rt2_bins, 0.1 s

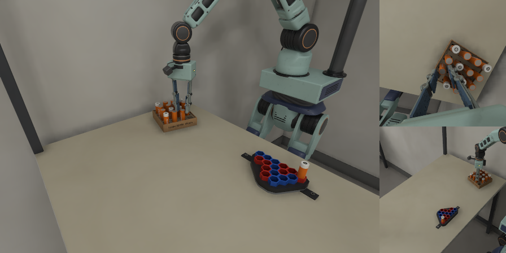R 493 -183 87, 0 0 -100, 52 -85 0, 32. Base. Camera 978 472 462, -54 -68 -50, -78 62 0

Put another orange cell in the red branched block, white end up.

0 128 128 128 128 128 128 234 128 128 128
